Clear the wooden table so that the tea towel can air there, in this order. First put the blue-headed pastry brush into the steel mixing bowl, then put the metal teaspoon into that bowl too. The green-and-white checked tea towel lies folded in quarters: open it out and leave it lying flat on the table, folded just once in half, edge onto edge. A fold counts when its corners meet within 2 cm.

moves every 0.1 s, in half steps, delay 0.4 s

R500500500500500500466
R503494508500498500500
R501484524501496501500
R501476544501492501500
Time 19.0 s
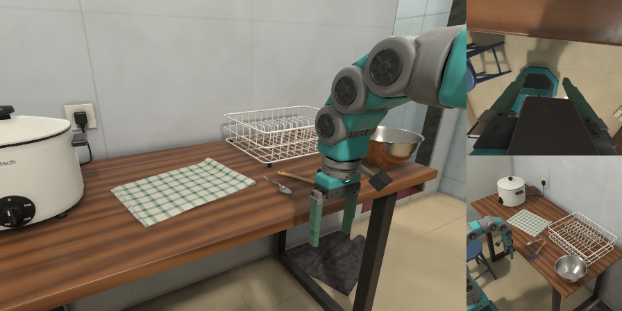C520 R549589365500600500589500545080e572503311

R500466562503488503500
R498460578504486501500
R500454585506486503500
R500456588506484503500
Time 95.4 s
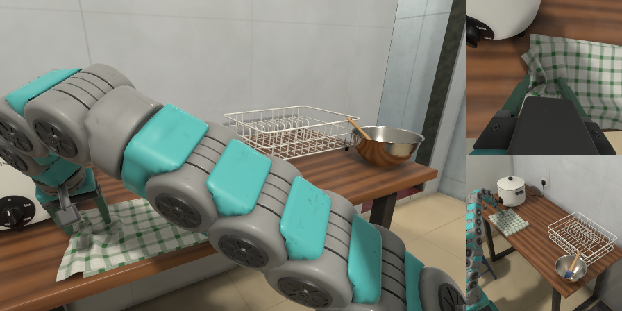C520 R427580364489588546591491540058e491529312

R500504497
hold
R500504500
hold
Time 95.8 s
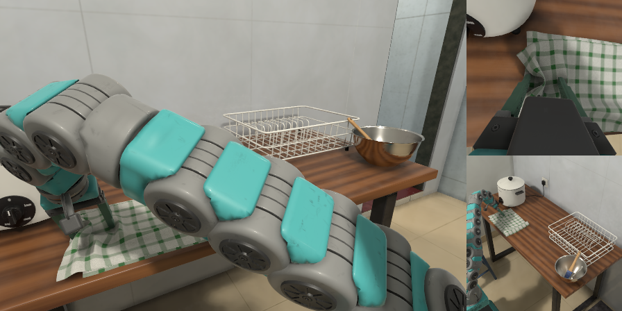C520 R428582364489588547592491539058e492529311

R500504497
R496504493
R489502489
R484502484
R484504484
R487504484
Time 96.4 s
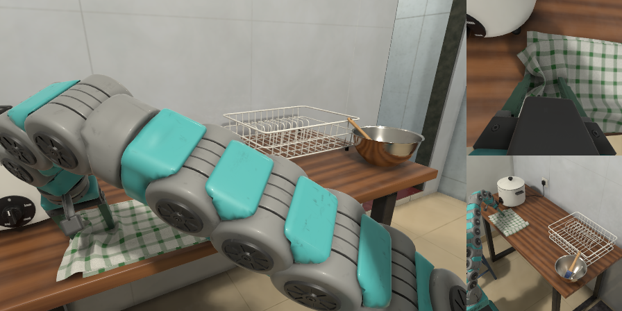C520 R427582364489588547592491539058e492529310

R487504484
hold
hold
hold
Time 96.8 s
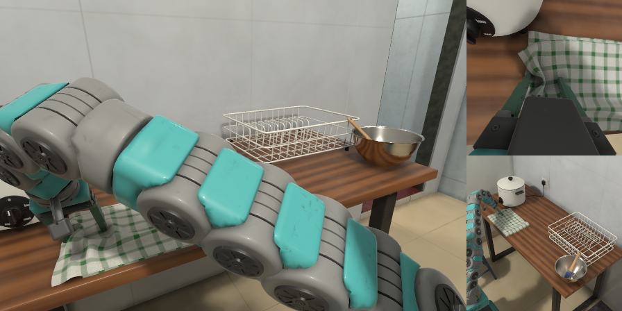C520 R424582361489588547592491539057e489531311

hold
hold
R499504499499498499500
R499506499497496503500
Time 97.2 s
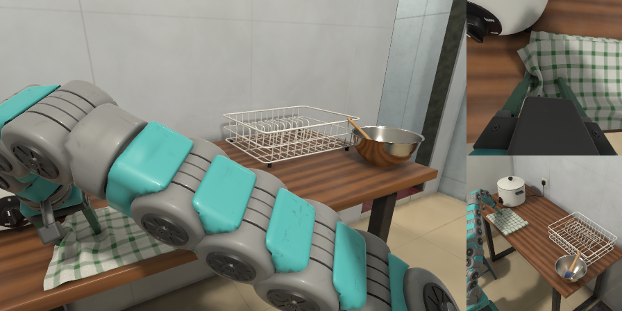C520 R423582360489588547592491539058e488532311

R500508500497494506500
R501506499497496506500
R501506499497496503500
hold
R501504501
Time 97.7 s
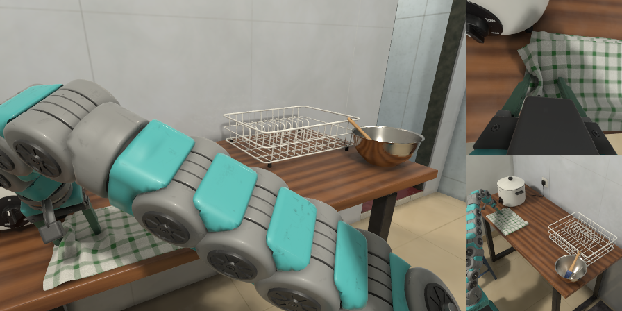C520 R422583360486588545591494541058e490530310

hold
hold
R501506501499500501522
R506506503
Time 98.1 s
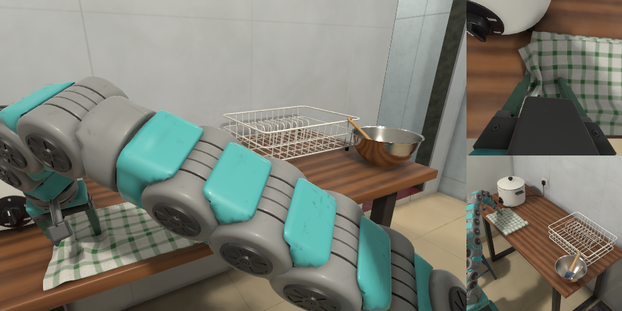C520 R422583360483588544590496543058e491529310

R510504504
R513504507
R511506506
hold
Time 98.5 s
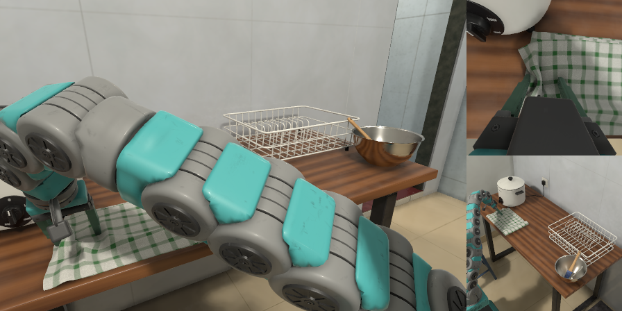C520 R423583360483588544590496543063e492528309

R504504501
hold
hold
hold
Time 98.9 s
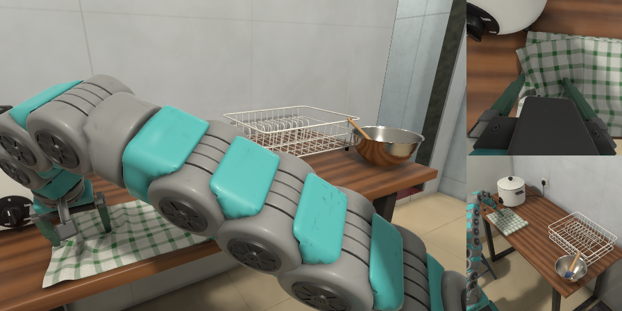C520 R424583361482588544590497543080e494527309

hold
R504484501
R504470501
R501458501
R503460500501500501500
R501472501
hold
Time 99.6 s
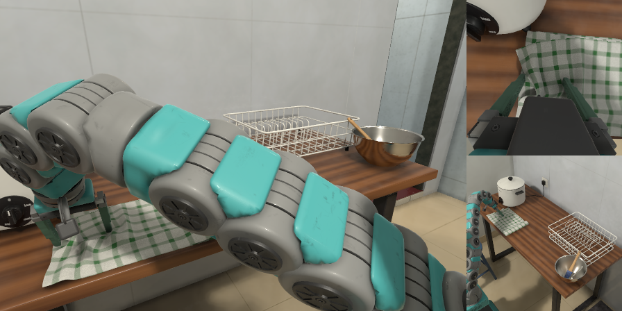C520 R424581361483588543590497543080e493527310

hold
hold
R493498487501500501476
R485498479503500503500
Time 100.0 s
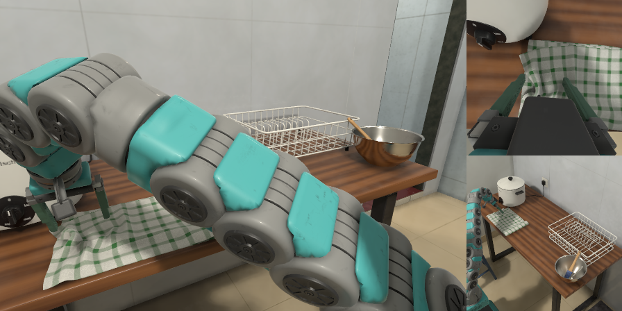C520 R424574361482588544590497543080e493526312

R489498483
hold
hold
hold
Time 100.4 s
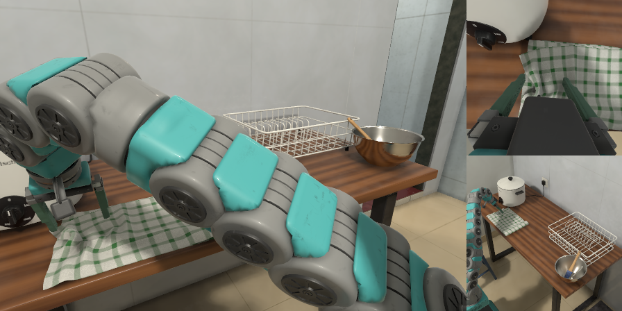C520 R423575359482588545590497543080e492527310

hold
hold
R503514500499500496500
R504530499499502493500
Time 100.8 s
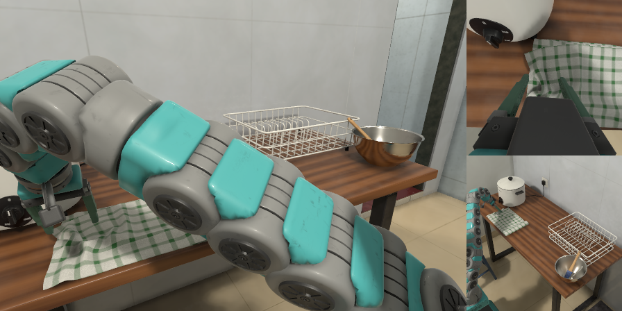C520 R422575358481587545590497543056e492527310

R503530500500502494500
R504518499500500497500
R504514499
R503514500
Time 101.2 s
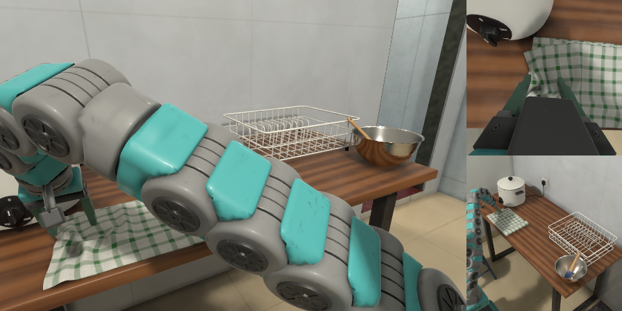C520 R422579358484588545591495542056e490529310

R501508499
hold
hold
hold
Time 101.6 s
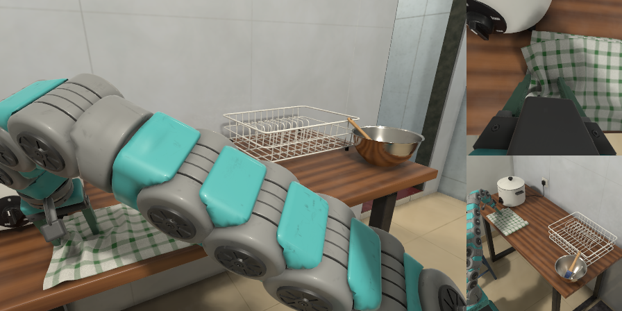C520 R423583358485588544590494542056e490529309

R501502499
R503506500
R500508500
hold
R503508500
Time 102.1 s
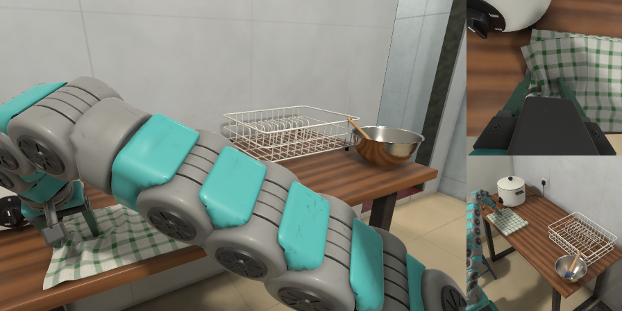C520 R423583358485588545590494542056e490529309

hold
hold
hold
R500508500499500499500
